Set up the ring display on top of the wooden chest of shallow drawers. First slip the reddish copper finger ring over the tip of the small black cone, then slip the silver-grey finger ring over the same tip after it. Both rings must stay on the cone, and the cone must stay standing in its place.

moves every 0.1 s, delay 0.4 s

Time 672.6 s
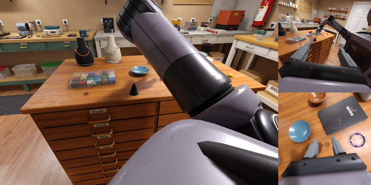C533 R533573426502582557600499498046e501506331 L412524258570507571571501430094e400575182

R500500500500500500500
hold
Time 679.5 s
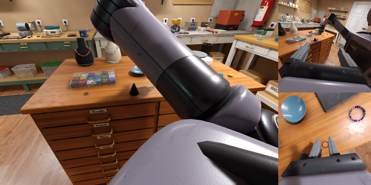C533 R523573401501591542600500497026e490502318 L412524258570507571571501430094e400575182

R460502485499484500500
R469502489499488500500e497497489
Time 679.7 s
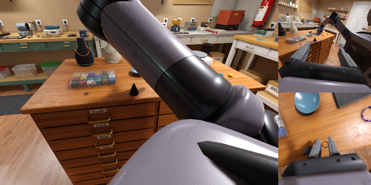C533 R513572397496591541599500512026e487500312 L412524258570507571571501430094e400575182

R482502494500493501500
hold
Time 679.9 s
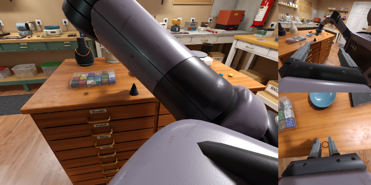C533 R502572394490591540597499526026e485500307 L412524258570507571571501430094e400575182

R500500500500500500500
hold
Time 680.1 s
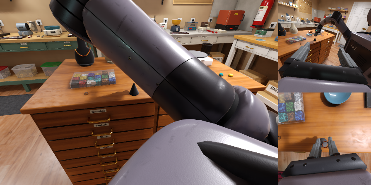C533 R497573392487591539594500533026e484500306 L412524258570507571571501430094e400575182

hold
R500506499
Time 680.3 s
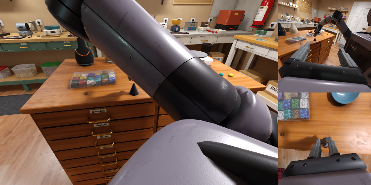C533 R494573391485591538593500537026e484499304 L412524258570507571571501430094e400575182

R500512498
R500515499
R501514500
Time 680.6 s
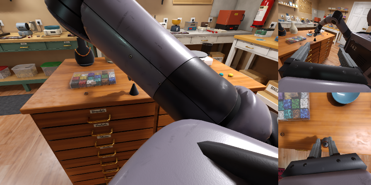C533 R494573391485591538593500537026e484499304 L412524258570507571571501430094e400575182

R501512500
R500508500
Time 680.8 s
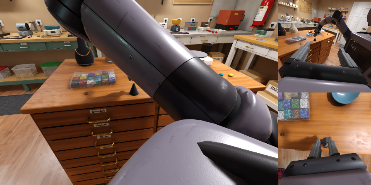C533 R494575390485591538593500537026e483499304 L412524258570507571571501430094e400575182

R499504500
hold
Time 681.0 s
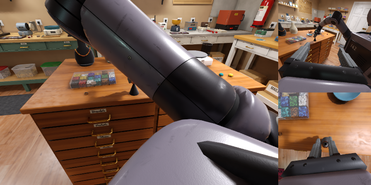C533 R494578390485591538593500537026e483500305 L412524258570507571571501430094e400575182

R500500500
hold
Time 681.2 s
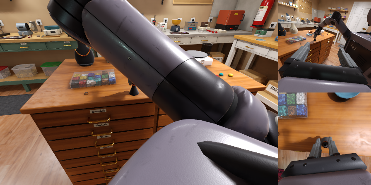C533 R494580390485591538593500537026e483501306 L412524258570507571571501430094e400575182

R500500500500500500520
hold
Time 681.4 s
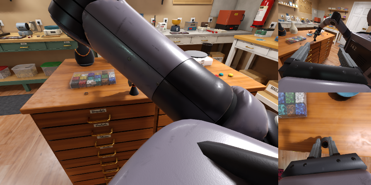C533 R494581390485591538593500537026e483501306 L412524258570507571571501430094e400575182

hold
hold
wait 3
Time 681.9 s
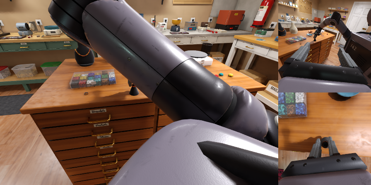C533 R494581390485591538593500537026e483501306 L412524258570507571571501430094e400575182

hold
R497487499
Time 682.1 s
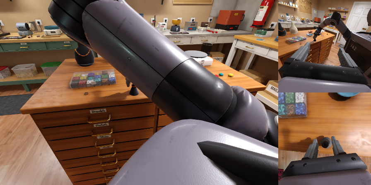C533 R494581390485591538593500537046e483501306 L412524258570507571571501430094e400575182

R491476499
R475477498500497500500
R459486497500494500500
R450494496500491500500
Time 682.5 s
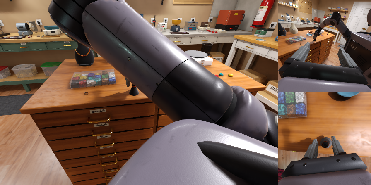C533 R494581390485591538593500537046e483501305 L412524258570507571571501430094e400575182

R449500495501490501500
R449503496501490501500
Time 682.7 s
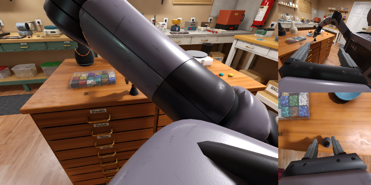C533 R491574390485591538593500537046e482500302 L412524258570507571571501430094e400575182

R449504496501490501500
R449506496500490501500
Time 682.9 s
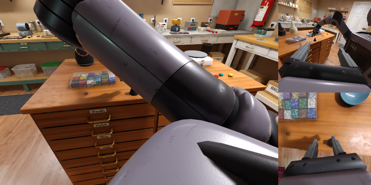C533 R481572389483591537591500542046e479502300 L412524258570507571571501430094e400575182

R449506496500490501500
R451508496501490501500
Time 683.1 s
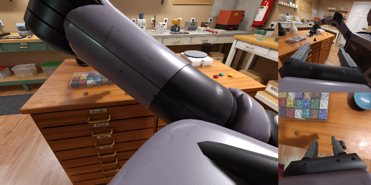C533 R470572388479591537587500549046e477504298 L412524258570507571571501430094e400575182

R454510496501491501500
R463511497501492501500
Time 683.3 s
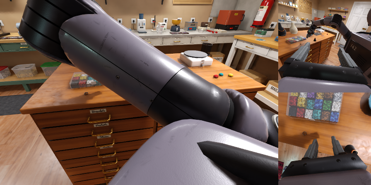C533 R458573388476591535583500556046e476507298 L412524258570507571571501430094e400575182

R475511498501494500500
R487507499
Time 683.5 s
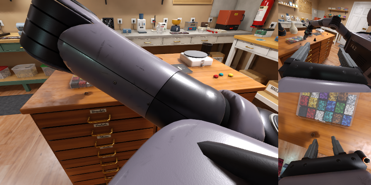C533 R447575387474591533579500562046e474511299 L412524258570507571571501430094e400575182

R496502500500499501500
R500500500
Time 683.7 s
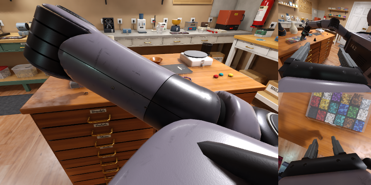C533 R438578386471590532574500567046e473514301 L412524258570507571571501430094e400575182

hold
R500501500
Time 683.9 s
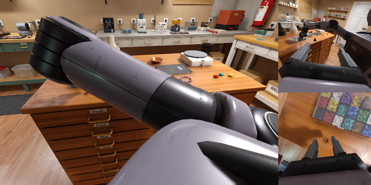C533 R433580385470590531572499570046e473516301 L412524258570507571571501430094e400575182

R502509503e501501505
R504517506e501505508
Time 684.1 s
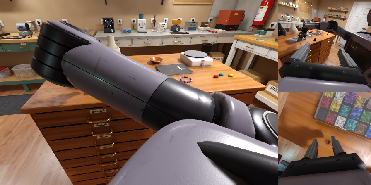C533 R433580386470590531572500570046e473516302 L412524258570507571571501430094e400575182

R503522506e500509508
R501522503e499509505
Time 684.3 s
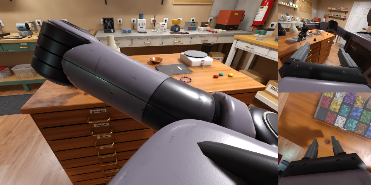C533 R433580385469590531572500570046e473516302 L412524258570507571571501430094e400575182

R500517500
R500512500
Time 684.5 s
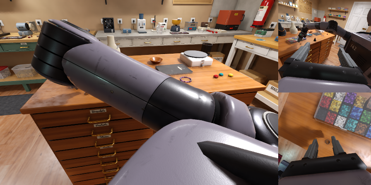C533 R433582386469590531572500570046e473516302 L412524258570507571571501430094e400575182

R500506500
R500502500
